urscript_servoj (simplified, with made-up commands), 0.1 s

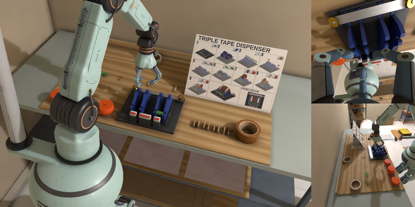R joints 11 21 112 -3 52 122, 376 -92 152, -21 -3 -98, -63 -76 16, 48, tips 0 -32 133, 28 16 133, -28 16 133. Torso joints 280. Base. Camera -612 -445 1035, 69 21 -69, 32 -95 3
servoj([0.1912, 0.3602, 1.9519, -0.0512, 0.9034, 2.1223])
rq_move(169)
set_thumb([0.000, -0.032, 0.133])
set_index([0.028, 0.016, 0.133])
set_middle([-0.028, 0.016, 0.133])
set_torso([0.280])
set_base([0.000, 0.000, 0.0000])

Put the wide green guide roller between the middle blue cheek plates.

servoj([0.1545, 0.3595, 1.9436, -0.0245, 0.8798, 1.9922])
